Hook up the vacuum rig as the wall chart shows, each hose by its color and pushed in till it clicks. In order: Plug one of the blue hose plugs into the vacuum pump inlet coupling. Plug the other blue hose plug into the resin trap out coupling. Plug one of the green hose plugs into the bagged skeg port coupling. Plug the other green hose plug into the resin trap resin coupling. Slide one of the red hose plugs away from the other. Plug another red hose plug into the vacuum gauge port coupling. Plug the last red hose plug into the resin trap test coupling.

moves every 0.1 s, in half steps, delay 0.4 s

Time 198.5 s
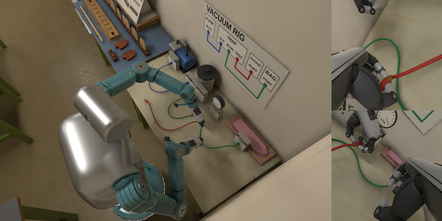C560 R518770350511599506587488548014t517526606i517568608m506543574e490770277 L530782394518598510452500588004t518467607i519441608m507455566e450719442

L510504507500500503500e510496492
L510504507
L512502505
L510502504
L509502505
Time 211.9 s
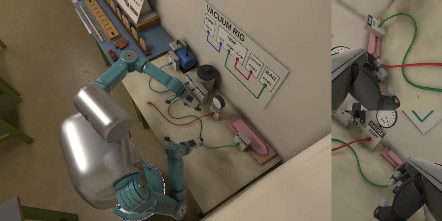C560 R518770350511599506587488548014t517526606i517568608m506543574e490770278 L519772412510598518414500550014t517474607i517432608m506456574e435711454

L464502516499472501500
L467502519499472501500
L467502519501472501500
L466502520501472501500
L466502520500472500500
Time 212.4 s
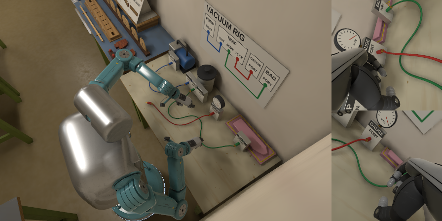C560 R518770350511599506587488548014t517526606i517568608m506543574e490770278 L509773416506598520404500527014t517474607i517432608m506456574e428712458

L466504520500472500500
L465504517501472501500
L468504517501472501500
L468504517500474500500e487498505
L467506519500472500500
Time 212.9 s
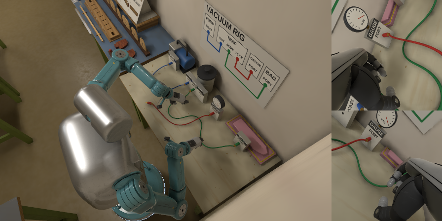C560 R518770350511599506587488548014t517526606i517568608m506543574e490770278 L500774421501598520400500502014t517474607i517432608m506456574e422714461

L467506516500472500500
L465506514501474501500
L465504514500474503500
L467504516499472501500
L467506516500472500500
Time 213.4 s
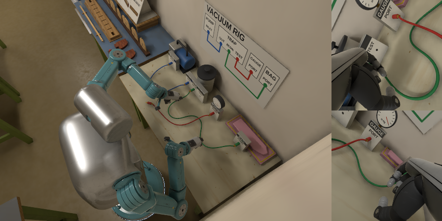C560 R518770350511599506587488548014t517526606i517568608m506543574e490770278 L491775426495598520403500476014t517474607i517432608m506456574e418715462

L467506513500474500500
L467506513501474501500
L468508511501474501500
L468512509500476500500
L468512509500476500500
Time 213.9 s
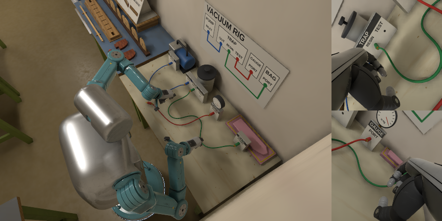C560 R518770350511599506587488548014t517526606i517568608m506543574e490770278 L482776430490598518412500453014t517474607i517432608m506456574e414717462

L468510509500476500500
L469512507501476501500e497502500
L472512507501478501500
L475512504500478500500
L472514504499478501500
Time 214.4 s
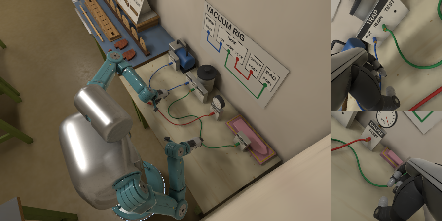C560 R518770350511599506587488548014t517526606i517568608m506543574e490770278 L473779433487598515425500434014t517474607i517432608m506456574e412719463

L472514504500480500500
L473514506500482500500
L475514504500482500500
L475512504501482501500
L476510503501482501500
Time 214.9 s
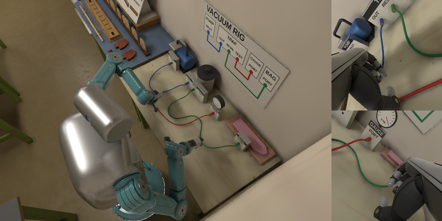C560 R518770350511599506587488548014t517526606i517568608m506543574e490770278 L465782434484598512440500420014t517474607i517432608m506456574e410721462

L479510502500484500500
L480510501500486500500
L480510501500486500500
L483510501499488501500
L486508501499490501500
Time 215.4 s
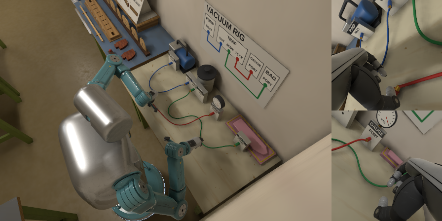C560 R518770350511599506587488548014t517526606i517568608m506543574e490770278 L459785435482598510453500412014t517474607i517432608m506456574e409724462

L492504500500494500500
hold
hold
hold
L501504501500498500500
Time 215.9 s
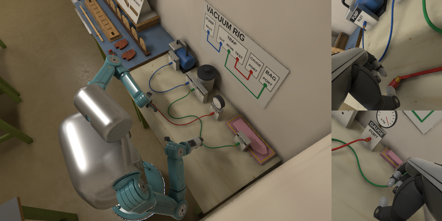C560 R518770350511599506587488548014t517526606i517568608m506543574e490770278 L454788435481598507464499407014t517474607i517432608m506456574e407726462

L501508501
L500510500500498500500
L499512501500498500500
L500512503500496500500
L500510503
L501510501
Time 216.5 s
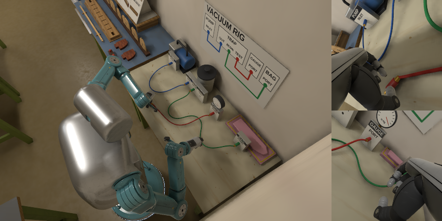C560 R518770350511599506587488548014t517526606i517568608m506543574e490770278 L454788435481598507465500406014t517474607i517432608m506456574e407726461

L501512501
L500510500
L500506500
hold
L500502500
